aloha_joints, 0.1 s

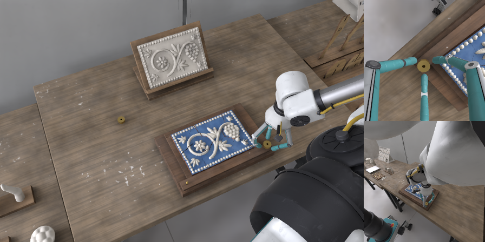R joints 50 100 -102 134 53 -50 44, 232 -467 69, 0 0 -100, 100 5 0, 38, tips 0 -25 199, 22 13 200, -22 13 199. Torso joints 517. Base. Camera 51 97 997, 40 -37 -84, -68 -73 0
[0.875, 1.752, -1.788, 2.337, 0.926, -0.878, 0.760, 0.22, 0.000, -0.025, 0.199, 0.022, 0.013, 0.200, -0.022, 0.013, 0.199, 0.517, 0.000, 0.000, 0.000]

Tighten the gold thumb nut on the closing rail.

[0.808, 1.749, -1.734, 2.336, 0.918, -0.865, 0.197, 0.22, 0.000, -0.024, 0.200, 0.022, 0.013, 0.200, -0.022, 0.013, 0.200, 0.517, 0.000, 0.000, 0.000]
